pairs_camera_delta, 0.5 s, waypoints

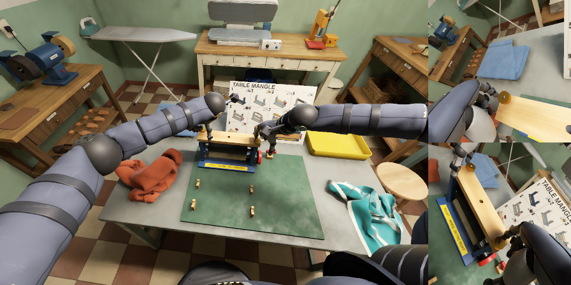R 191 9 660, 4 71 70, -40 -63 66, 51, tips 15 4 124, 14 96 124, 6 44 74, -10 40 66, -21 40 59. L -44 -35 699, 5 70 71, 61 54 -58, 52, tips 15 -4 124, 15 -98 125, 6 -43 74, -10 -40 66, -21 -39 60. Base. Camera 710, 0 -65 -76

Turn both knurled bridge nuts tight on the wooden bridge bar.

R: position x=+16 y=+16 z=-13 rotation rx=+0.1 ry=-0.2 rz=+0.5 grip=-5 thumb thumb_x=+0 thumb_y=+0 thumb_z=+0 index index_x=+0 index_y=-8 index_z=+1 middle middle_x=+0 middle_y=+0 middle_z=+0 ring ring_x=+0 ring_y=+0 ring_z=+0 little little_x=+0 little_y=+0 little_z=+0 | L: position x=+31 y=-11 z=+7 rotation rx=+0.1 ry=-0.1 rz=-0.2 grip=-15 thumb thumb_x=+0 thumb_y=+0 thumb_z=+0 index index_x=+0 index_y=+11 index_z=+1 middle middle_x=+0 middle_y=+0 middle_z=+0 ring ring_x=+0 ring_y=+1 ring_z=+0 little little_x=+0 little_y=+0 little_z=+0 | base forward=+0 left=+0 turn_left=-0.1
